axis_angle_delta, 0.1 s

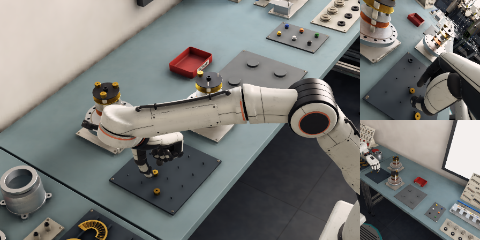R 621 163 48, 0 0 -100, -1 -100 0, 14, tips 21 41 177, 21 91 178, 9 62 106, -14 57 94, -30 56 84. Base. Camera 3 968 1079, 41 -63 -66, -86 -51 -5

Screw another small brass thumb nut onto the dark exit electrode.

position: 0.1 -0.2 -0.4; gripper: 1.4; thumb: -0.1 0.1 0.0; index: 0.0 0.1 0.0; middle: 0.0 0.0 0.0; ring: 0.0 0.0 0.0; little: 0.1 0.0 -0.1
base: 0.0 0.0 0.0
